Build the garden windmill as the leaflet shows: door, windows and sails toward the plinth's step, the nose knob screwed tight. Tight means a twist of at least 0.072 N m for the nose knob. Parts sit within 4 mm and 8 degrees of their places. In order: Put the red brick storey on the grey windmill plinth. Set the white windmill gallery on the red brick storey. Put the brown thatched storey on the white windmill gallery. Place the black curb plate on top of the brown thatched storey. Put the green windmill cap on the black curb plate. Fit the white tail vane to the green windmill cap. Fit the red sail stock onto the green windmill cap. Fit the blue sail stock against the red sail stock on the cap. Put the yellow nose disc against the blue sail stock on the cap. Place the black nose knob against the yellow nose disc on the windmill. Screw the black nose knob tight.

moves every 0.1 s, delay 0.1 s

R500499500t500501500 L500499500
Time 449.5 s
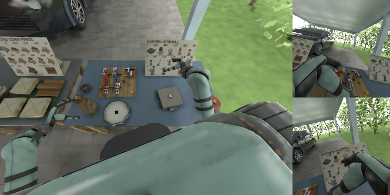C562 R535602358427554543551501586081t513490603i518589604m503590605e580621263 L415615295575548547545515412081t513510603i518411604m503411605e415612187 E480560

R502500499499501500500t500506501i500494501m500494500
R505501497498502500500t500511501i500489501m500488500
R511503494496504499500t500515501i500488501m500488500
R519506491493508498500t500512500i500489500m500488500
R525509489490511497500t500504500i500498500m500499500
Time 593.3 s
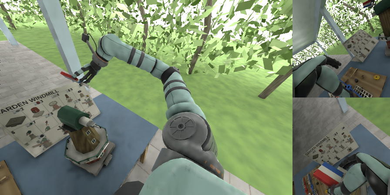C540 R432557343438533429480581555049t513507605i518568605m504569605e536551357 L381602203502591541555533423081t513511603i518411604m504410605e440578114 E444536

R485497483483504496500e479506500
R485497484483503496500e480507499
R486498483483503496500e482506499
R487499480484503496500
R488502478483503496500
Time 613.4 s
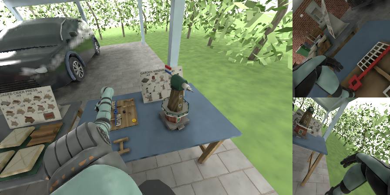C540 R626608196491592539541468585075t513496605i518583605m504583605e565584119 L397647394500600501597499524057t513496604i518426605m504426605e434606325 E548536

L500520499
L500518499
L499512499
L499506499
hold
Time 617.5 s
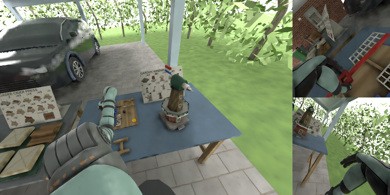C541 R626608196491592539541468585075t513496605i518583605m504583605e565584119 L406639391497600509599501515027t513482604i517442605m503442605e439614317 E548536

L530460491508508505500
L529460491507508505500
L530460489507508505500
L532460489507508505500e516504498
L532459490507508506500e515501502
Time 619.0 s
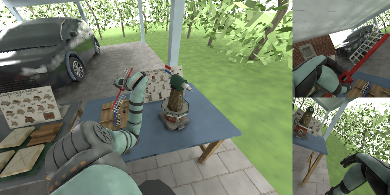C540 R626608196491592539541468585075t513496605i518583605m504583605e564584119 L461579373478580555589540478027t513482604i517442605m503442605e472619314 E548536

L547496477508509511500e507507484
L547494477508508511500e508504487
L546496478508507511500e506502492
L545498480507507512500
L545499480507507512500e510502492
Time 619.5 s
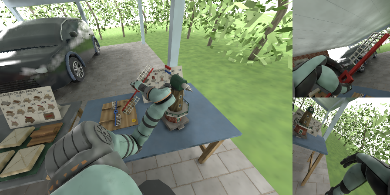C540 R626608196491592539541468585075t513496605i518583605m504583605e564584119 L485577363473566570576559474027t513482604i517442605m503442605e475622308 E548536

L546499479508507513500
L546498478508506513500
L546498479507505513500
L546497479507505513500
L546496478507505513500e519492505
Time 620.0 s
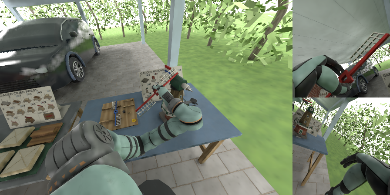C540 R626608196491592539541468585075t513496605i518583605m504583605e564584119 L513576350467546582554581477027t513482604i517443605m503442605e482622305 E548536

L546497478507505514500
L546499480507504514500
L545500483507504514500
L543501487507504514500
L538505497507503515500e515487508
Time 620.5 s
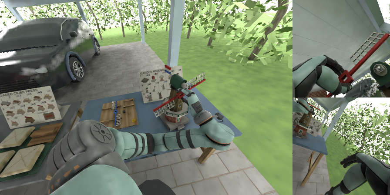C540 R626608196491592539541468585075t513496605i518583605m504583605e564584119 L539574339463525590529595485027t513482604i517443605m503442605e493617306 E548536

L533508507507502515500e511487512
L524509515505502512500e506490512
L516509518504502509500e502493512
L508506514503501506500
L503502508501501503500
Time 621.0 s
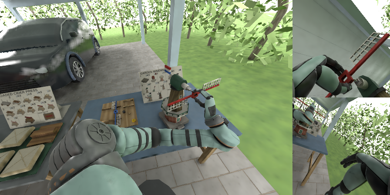C540 R625608196491592539541468585075t513496605i518583605m504583605e564584119 L555578343462506592505600496027t513482604i517443605m503442605e498611311 E548536

Lt500485496
L499499501
hold
hold
hold
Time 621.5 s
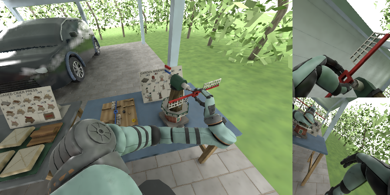C540 R625608196491592539541468585075t513496605i518583605m504583605e564584119 L556579345463504593503600497027t512482604i517443605m503442605e498611313 E548536

hold
L497498500
hold
L498499501
hold
hold
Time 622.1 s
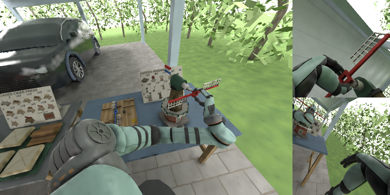C540 R625608196491592539541468585075t513496605i518583605m504583605e564584119 L556579345463504593503600497027t512482604i517443605m503442605e498611313 E548536

hold
L497498502501500500500
L496498504503499499500
L494499508
L494499510
L495499509
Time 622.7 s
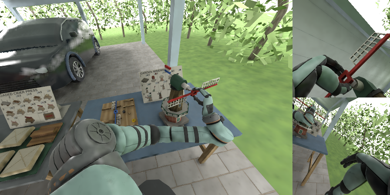C540 R625608196491592539541468585075t513496605i518583605m504583605e564584119 L555579348462502593503600500027t512482604i517443605m503442605e497611314 E548536

L495498507
hold
hold
hold
L498499501501500500500
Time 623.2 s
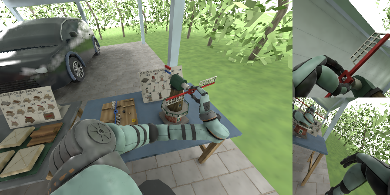C540 R625608196491592539541468585075t513496605i518583605m504583605e564584119 L553579350462502593503600499027t512482604i517443605m503442605e495610315 E548536

L498498502
L497498503
L496498505
L496498505501500500500
L496499505
